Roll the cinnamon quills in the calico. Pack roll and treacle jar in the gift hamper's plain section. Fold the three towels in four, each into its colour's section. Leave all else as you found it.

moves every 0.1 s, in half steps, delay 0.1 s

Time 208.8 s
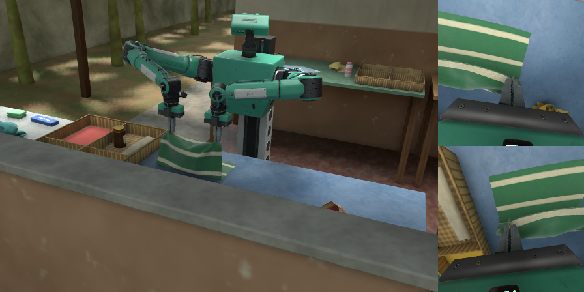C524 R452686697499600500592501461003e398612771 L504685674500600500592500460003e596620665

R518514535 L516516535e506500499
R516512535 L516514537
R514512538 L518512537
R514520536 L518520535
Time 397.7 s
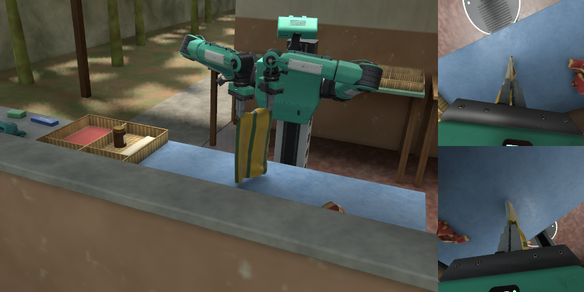C524 R525646650500600499449501586002e474593729 L557645669500600501551501414005e647603648

R504456518502530500500e511472512 L521460483500530500500
R501458516500530500500e510476510 L523460483500530500500
R499460516500530500500e508478510 L523460483500530500500
R500462518500530500500 L520460481498530498500e516480509
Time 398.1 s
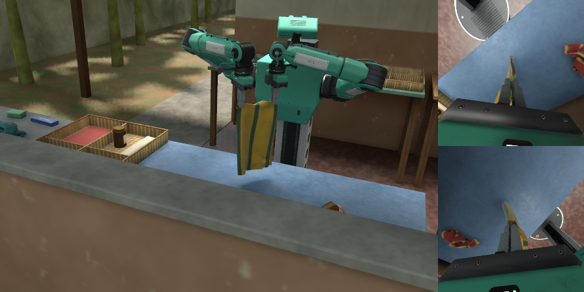C524 R525636653500600499470501595002e476587733 L562636665500600501530501405005e651602648

R504468520500530500500 L512466481498530498500e513470514
R505472523500532502500 L506474482500532500500e506482509
R507474525500532500500 L502478481500532500500e503486505
R507476523500532500500 L504478479500532500500e502482508
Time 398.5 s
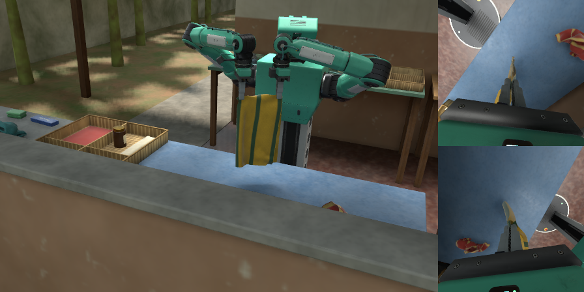C524 R526630658499600500493500600002e476582737 L564630660500600501507501400005e653597650

R507478523500532500500 L502478481500532500500e502486508
R507480525500532500500 L502478483498532500500e500486508
R507478525500530500500 L504478483498532500500e500482510
R507478523502530500500 L504476483500532500500e499486506
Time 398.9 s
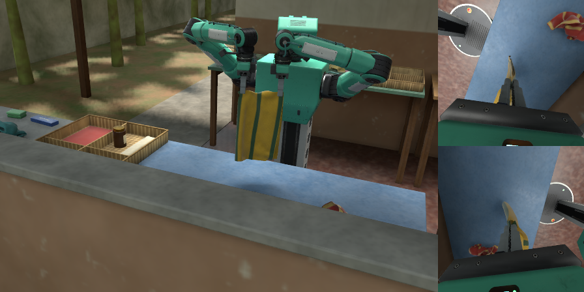C524 R527625662499600500517501599002e477577741 L565625656501600500483500401005e654593653

R507478523502532500500 L504478481500532500500e499488506
R507480523500530500500 L502482481500530500500e500482510
R503488516500518500500 L502488491498518500500
R502494508
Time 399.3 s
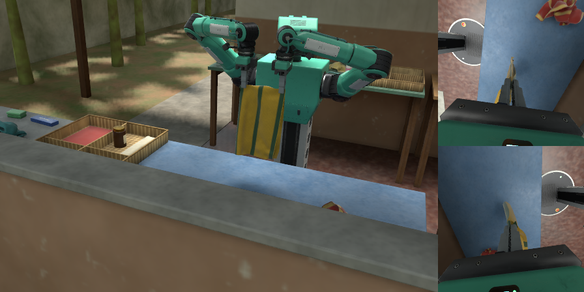C524 R529621667500600500538500592002e478574745 L565621651501600501462501408005e655590654

hold
hold
hold
hold
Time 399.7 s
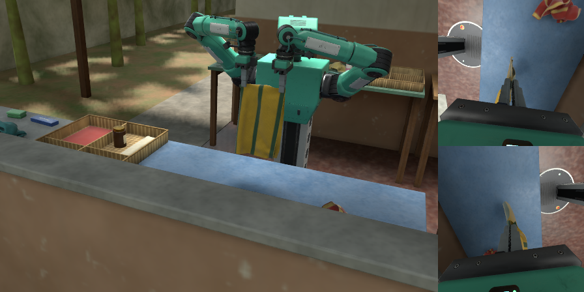C524 R529621667500600501539500592002e478574745 L565621651501600500461500408005e655590654

hold
R501498504
hold
hold
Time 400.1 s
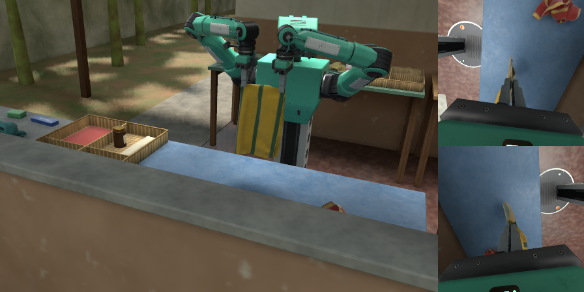C524 R529621667500600500539500592002e478574745 L565621651501600500461500408005e655590654

hold
L501498504
hold
hold
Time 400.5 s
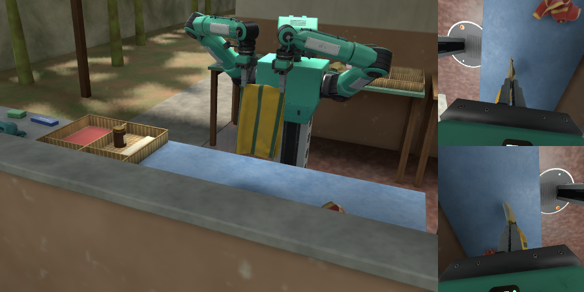C524 R529621667500600500539500592002e478574745 L565621651501600500461500408005e655590654

hold
hold
hold
B501497500
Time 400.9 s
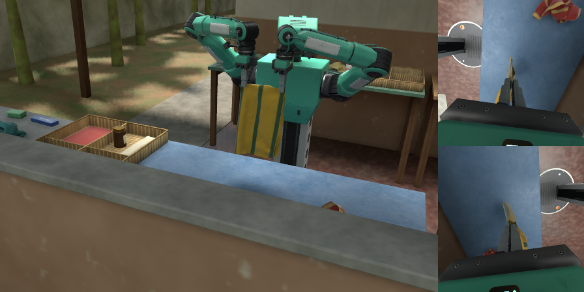C524 R529621667500600500539500592002e478574745 L565621652501600500461500408005e655590654

B501491500
B502484500
B504478500
B505472500
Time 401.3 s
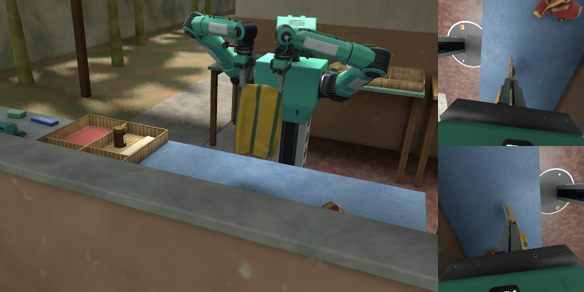C524 R525621668499600501539500592002e472574746 L561621653500600500461500408005e649590656

B505466500
B506460500
L499496504 B507455499
B508449499
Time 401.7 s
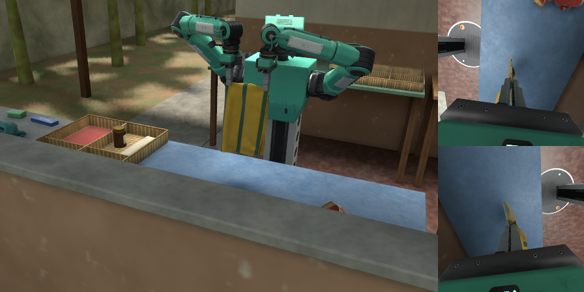C524 R509621672500600501539500592002e455574751 L545621657500600500461500408005e632590660

B509445500
B509441500
B509438499
B510435499
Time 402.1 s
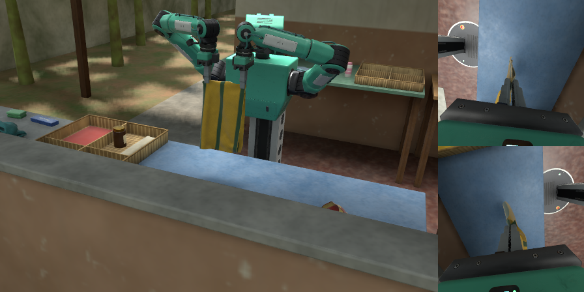C524 R484621679500600501539500592002e430574758 L521621663501600500461500408005e607590667

B511432500
B511431500
B511429499
B511429499
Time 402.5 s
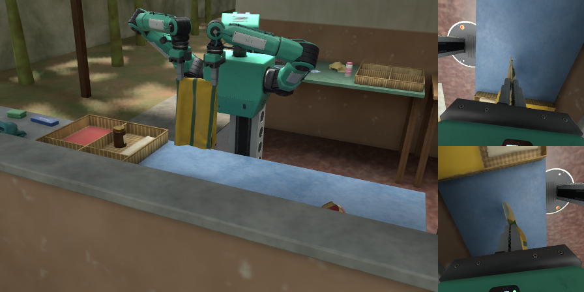C524 R455621687500600501539500592002e400574766 L491621671500600500461500408005e577590675

B512429500
B512429500
B511430499
B510433499
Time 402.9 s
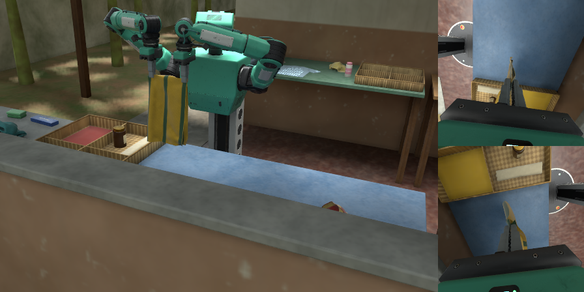C524 R424621695500600500539500592002e370574774 L460621679501600500460500408005e546590683

B510435500
B510437500
B509441499
B509445499
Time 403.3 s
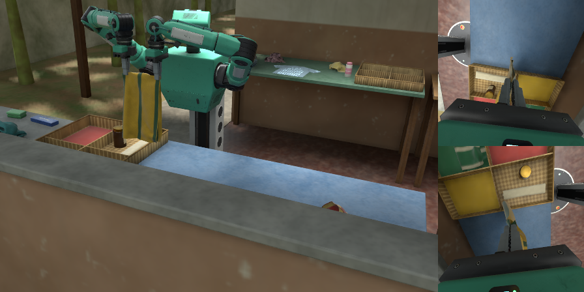C524 R396621703500600500540500592002e343574782 L432621687501600500460500408005e519590690

B508450500
B507454500
B506459500
B505466500
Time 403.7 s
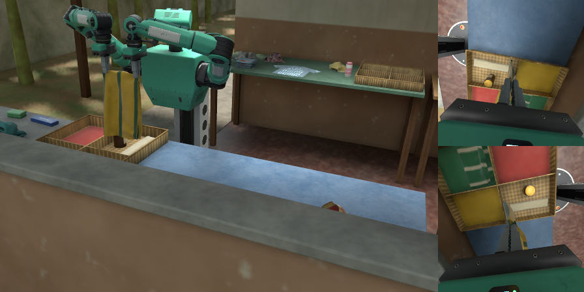C524 R374621709500600500540500592002e323574787 L411621693501600500460500408005e499590696

B505472500
B504477500
B503483500
B501490500
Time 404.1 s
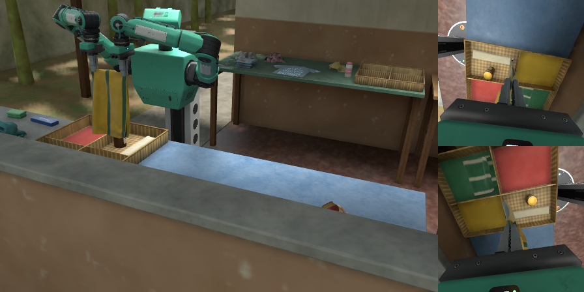C524 R363621712500600500540500592002e313574790 L399621696501600500460500408005e489590698

hold
hold
hold
hold
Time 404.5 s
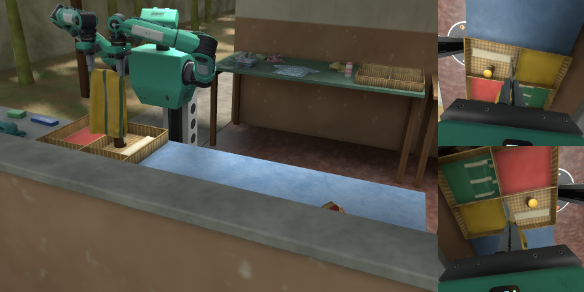C524 R362621712500600500540500592002e312574790 L398621697500600500460500408005e488590699

hold
hold
hold
hold
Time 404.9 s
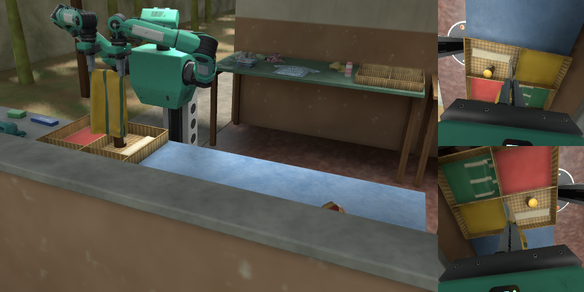C524 R362621712500600500540500592002e312574790 L398621696501600500460500408005e488590699

hold
hold
hold
hold
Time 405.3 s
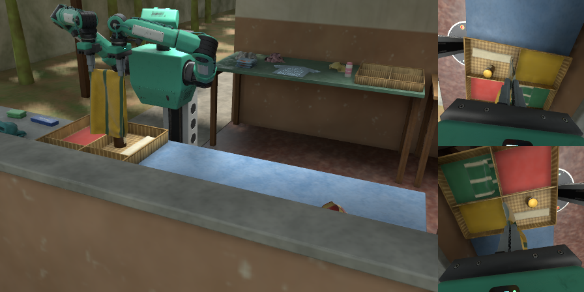C524 R362621712500600500540500592002e312574790 L398621696501600500460500408005e488590699

hold
hold
hold
hold
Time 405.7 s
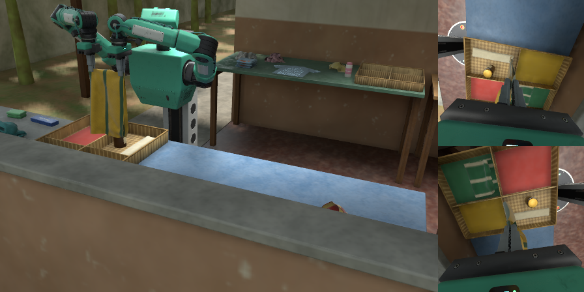C524 R362621712500600500540500592002e312574790 L398621696501600500460500408005e488590699

hold
R503514495 L503516495
R506532489 L506534489
R507540484 L507540484
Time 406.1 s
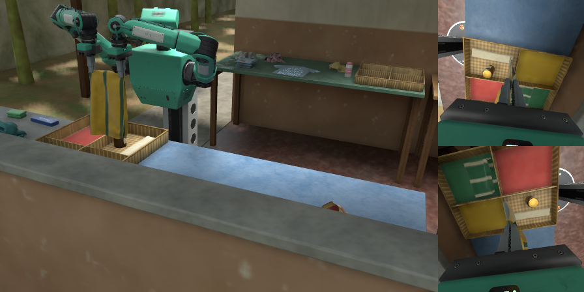C524 R362625711500600501540500592002e312575788 L399625695501600500460500408005e489592698

R507538484 L507536486
R504532491e501510485 L503532493500500502500
R503528497e500508490 L500528498
R502526502e496510491 L498526500
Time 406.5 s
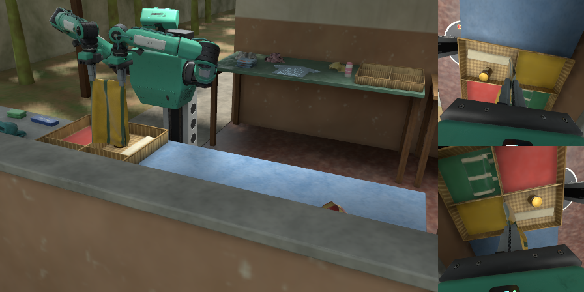C524 R363632708500600501540500592002e312577786 L399632693500600500460500408005e490596695

R500528500e494514491 L498526498
R498526498e494514491 L498526498
R495526495e496514491 L497526495
R489524480498500500500e499514484 L491524479498502500500
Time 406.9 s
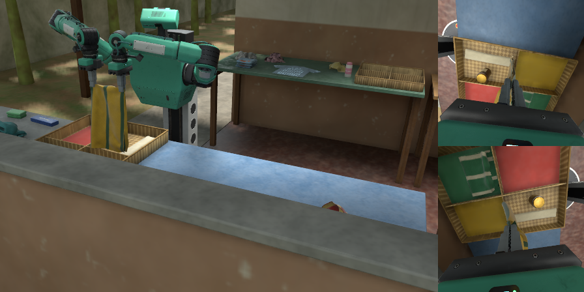C524 R363639707500600500540500592002e310580784 L398639691500600500460500408005e490599694

R484524463494500501500e503518477 L486524462496502501500
R480526453494500501500e506520472 L482524453495500503500
R479526451494500501500e508522470 L482526453495500503500
R482526453495500503500e508522470 L482526453492500502500
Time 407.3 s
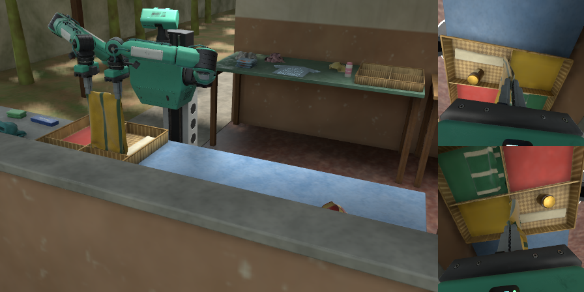C524 R358645697499600497540503592002e311584779 L395644682499600497460497408005e487602692

R480526453495500503500e508522470 L480526453492500502500
R478528456493500504500e506522472 L478526456493500504500
R479528458493500504500e505522476 L480530455493500504500
R481528459493500504500e507524476 L480530457493500504500
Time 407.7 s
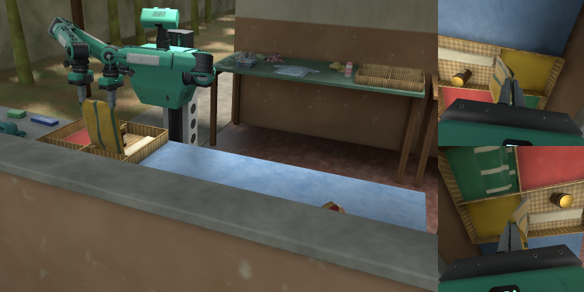C524 R354651687497600493539508592002e313588774 L390651671497600492460492409005e483606691

R483528459492500502500e507524476 L481528459493500504500
R483530459491500504500 L481530459493500504500
R482530457491500504500 L483530459493500504500
R482530457493500504500 L483532459493502504500e481516496
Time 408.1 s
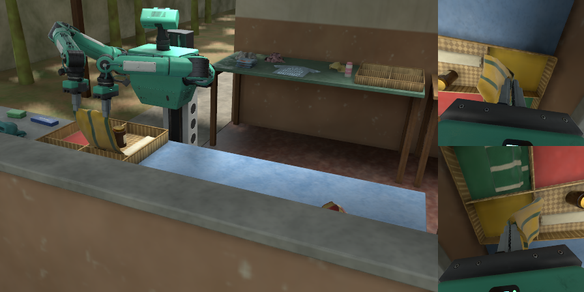C524 R350658677494599487539514591002e314593769 L386658662494599488461487409005e479610690

R483526459493500504500 L485532458491500504500
R483526461491500504500 L486528462491500504500
R482528465490500502500 L487528466491500504500
R483530467490500502500e510522479 L485528467491500504500
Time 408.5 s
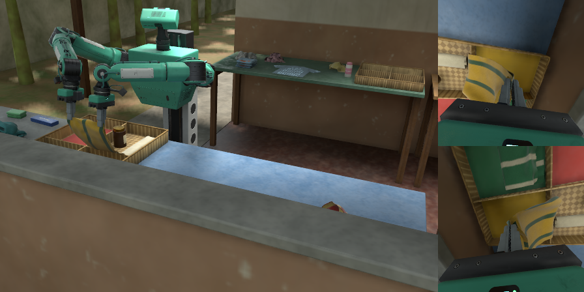C524 R346665668492598482538519590002e315598764 L382665652492598482461480410005e476613689

R485530467491500504500 L485528467490500502500
R487530466491500504500 L484528465490500502500
R485528467493502504500 L485528467493500504500
R485528467493502504500 L485528467493500504500
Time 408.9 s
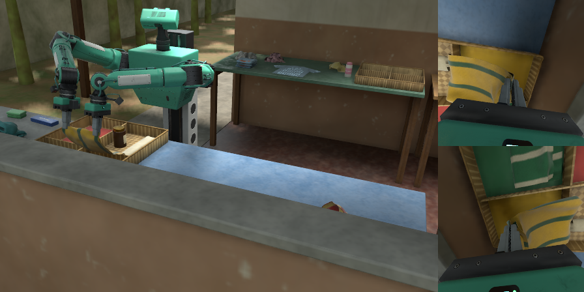C524 R342672660490597476538526589002e317602760 L378672645490597476462474411005e472618688

R485530468491500504500 L487530466491500504500e481518498
R483534469491500504500 L487534466491500504500
R483538471491500504500 L485536468491502504500
R483540469493500504500 L485540468493502504500
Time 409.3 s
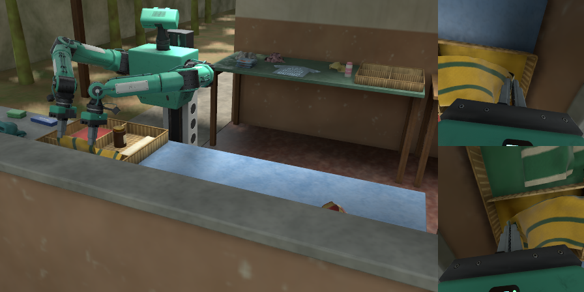C524 R338680652487595471538532587002e319608757 L375680637487595471462468413005e469622688

R485540468493500504500e517536476 L485538468493500504500
R487540468493500504500e520536477 L485538470493498504500
R487540468493500504500e518540478 L485536470491500504500
R488538472492500502500e516542478 L488538474492500502500
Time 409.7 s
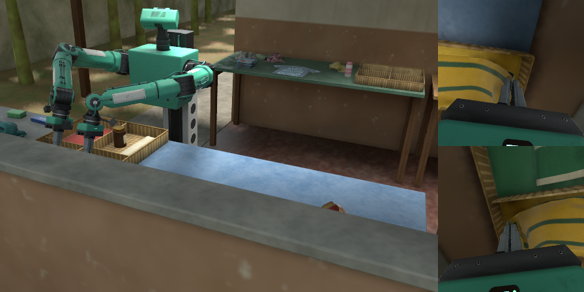C524 R335689645485593466537537585002e322615752 L371689629485593466463463415005e464628687

R489536476494500501500 L491536475494500501500
R489536480495500503500 L489538478
R491536479 L489536478497500503500
R491536479496500501500 L489538478495500503500
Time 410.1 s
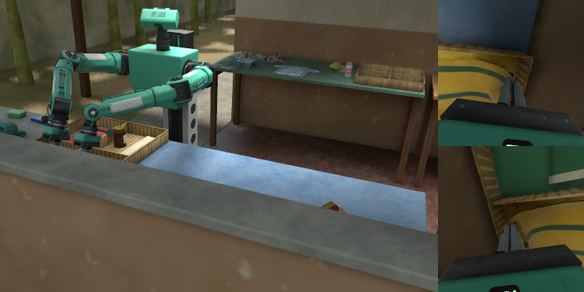C524 R333698639484592463536540584002e324623749 L369698624484592464463460416005e460635688

R490534482496500501500 L491534477e469528507
R494520489 L496520489496500501500e477516505
hold
hold
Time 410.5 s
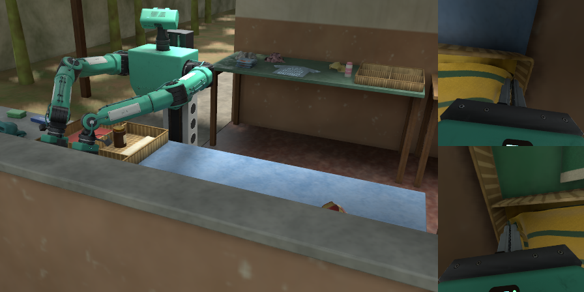C524 R331703636484591462536541584002e326628747 L367703621483591461464458417005e457637689

hold
L500498502
hold
hold
